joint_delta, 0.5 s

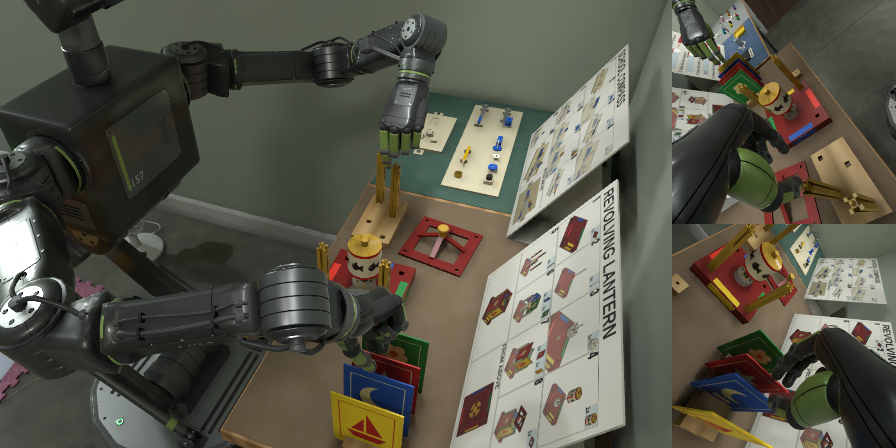R joints 92 41 -74 61 113 -78 -76, 615 -235 951, 31 0 -95, 0 100 0, 14, tips 14 32 124, 23 62 125, 6 61 125, -10 40 66, -21 39 59. L joints 79 41 -50 80 105 -97 -48, 503 195 962, 0 -1 -100, 0 100 -1, 17, tips 15 -25 124, 15 -69 125, 6 -43 74, -10 -40 66, -21 -39 59. Torso joints 293. Base. Camera 747 -643 1540, -30 70 -65, 92 38 -2

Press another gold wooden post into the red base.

R500500500500500500500501t500500500i500500500m500500500r500500500l500500500 L457523504498489515453501t500500500i500500500m500500500r500500499l500500500 B500500500
